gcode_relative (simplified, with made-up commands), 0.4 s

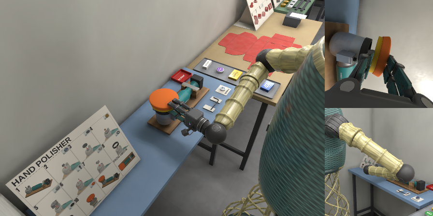R 607 -113 157, 99 -14 0, 0 0 100, 35. Base. Camera 162 527 929, 44 -55 -71, -80 -59 -4

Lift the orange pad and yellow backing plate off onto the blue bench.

G91 G1 X-0.2 Y-3.8 Z0.7 A0.0 B-0.1 C3.3 S0.0
